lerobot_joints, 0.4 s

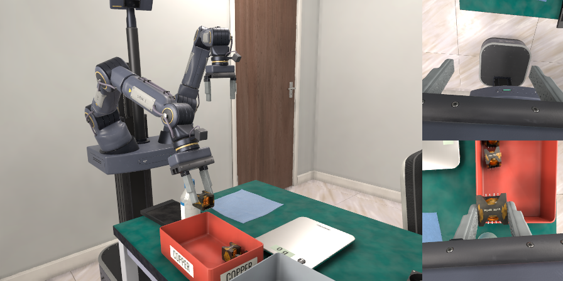R joints -2 62 2 53 -29 44 13, 737 -186 131, 42 2 -91, 4 -100 0, 40. L joints -19 15 4 90 -19 84 27, 421 147 355, 0 0 -100, 0 -100 0, 110. Torso joints 461. Camera 1345 -615 431, -78 59 -20, 61 79 -3
{"right_j1.pos": -1.7, "right_j2.pos": 61.6, "right_j3.pos": 1.7, "right_j4.pos": 52.8, "right_j5.pos": -29.2, "right_j6.pos": 43.6, "right_j7.pos": 13.1, "right_grip.pos": 36, "left_j1.pos": -19.5, "left_j2.pos": 14.8, "left_j3.pos": 3.7, "left_j4.pos": 90.2, "left_j5.pos": -19.5, "left_j6.pos": 83.6, "left_j7.pos": 26.8, "left_grip.pos": 100, "t1.pos": 460.6}

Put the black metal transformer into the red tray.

{"right_j1.pos": 5.0, "right_j2.pos": 68.7, "right_j3.pos": 3.7, "right_j4.pos": 42.9, "right_j5.pos": -27.5, "right_j6.pos": 43.8, "right_j7.pos": 4.9, "right_grip.pos": 27, "left_j1.pos": -19.5, "left_j2.pos": 14.8, "left_j3.pos": 3.7, "left_j4.pos": 90.2, "left_j5.pos": -19.5, "left_j6.pos": 83.7, "left_j7.pos": 26.8, "left_grip.pos": 100, "t1.pos": 460.7}
